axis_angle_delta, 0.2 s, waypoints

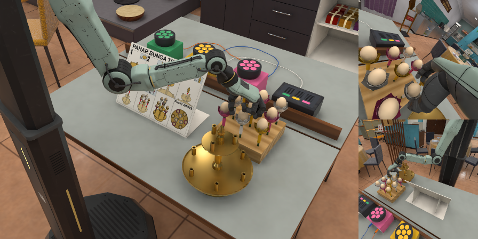R 526 -405 194, 0 0 -100, 63 -77 0, 70, tips 19 11 149, 31 100 150, 8 100 150, -13 48 79. Base. Camera -371 -978 1060, 52 54 -66, 72 -69 0

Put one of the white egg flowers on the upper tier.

position: 0.0 0.0 -0.4; gripper: 6.9; thumb: 0.0 -0.1 0.0; index: 0.0 0.0 0.0; middle: 0.0 0.0 0.0; ring: 0.0 0.0 0.0
base: 0.0 0.0 0.0
